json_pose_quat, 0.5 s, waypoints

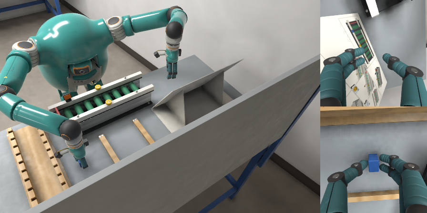R 614 -214 30, -4 -1 -100, -100 -2 4, 23, tips 0 -21 145, 12 20 147, -12 20 147. L 476 320 184, 0 0 -100, -92 40 0, 36, tips 0 27 146, 12 -26 146, -12 -26 146. Base. Camera 1206 -263 984, -53 39 -75, 55 84 5
{"right": {"position": [0.614, -0.214, 0.030], "rotation": [0.018, 0.714, -0.700, -0.014], "gripper": 0.023, "thumb": [0.000, -0.021, 0.145], "index": [0.012, 0.020, 0.147], "middle": [-0.012, 0.020, 0.147]}, "left": {"position": [0.476, 0.320, 0.184], "rotation": [0.002, 0.549, -0.836, -0.001], "gripper": 0.036, "thumb": [0.000, 0.027, 0.146], "index": [0.012, -0.026, 0.146], "middle": [-0.012, -0.026, 0.146]}, "base": [0.000, 0.000, 0.000]}

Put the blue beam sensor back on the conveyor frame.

{"right": {"position": [0.614, -0.214, 0.028], "rotation": [0.017, 0.714, -0.700, -0.014], "gripper": 0.002, "thumb": [0.000, -0.008, 0.141], "index": [0.012, 0.009, 0.144], "middle": [-0.012, 0.009, 0.144]}, "left": {"middle": [-0.012, -0.027, 0.146]}}
